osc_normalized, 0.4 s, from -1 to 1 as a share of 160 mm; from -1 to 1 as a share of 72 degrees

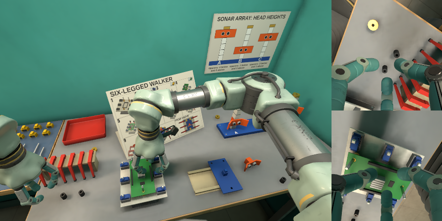R 425 -42 127, -3 2 -100, -98 17 4, 34, tips 0 -24 147, 22 13 146, -22 13 146. L 418 280 130, -1 0 -100, 51 86 -1, 26, tips 0 21 147, 18 -11 147, -19 -10 147. Base. Head -13 38. Camera 111 -17 606, 76 -18 -62, -23 -97 0

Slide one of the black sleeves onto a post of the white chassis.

[-0.181, -0.578, 0.226, -0.013, -0.002, -0.316, 0.51, 0.000, 0.000, 0.000, 0.000, 0.000, 0.000, 0.000, 0.000, 0.000, 0.129, -0.033, -0.244, -0.003, 0.002, -0.040, 0.63, 0.000, 0.000, 0.000, 0.000, 0.000, 0.000, 0.000, 0.000, 0.000, 0.000, 0.000, 0.000, 0.000, 0.000]
